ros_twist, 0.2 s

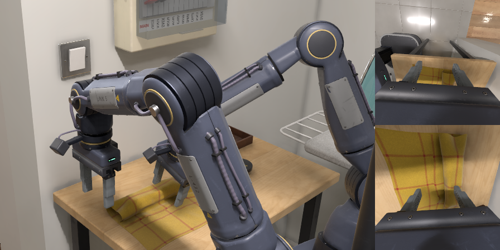R 454 52 64, 29 0 -96, 96 -1 29, 75. L 457 252 135, 0 0 -100, 100 -1 0, 70. Base. Camera -320 760 722, 65 -64 -42, -69 -72 4

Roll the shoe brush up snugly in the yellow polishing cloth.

right_twist: {linear: {x: 0.094, y: -0.005, z: 0.016}, angular: {x: 0.01, y: 0.40, z: 0.03}}
right_gripper: {position: 0.075}
left_twist: {linear: {x: 0.002, y: -0.001, z: -0.001}, angular: {x: 0.00, y: 0.00, z: 0.00}}
left_gripper: {position: 0.070}
cmd_vel: {linear: {x: 0.000, y: 0.000}, angular: {z: 0.00}}
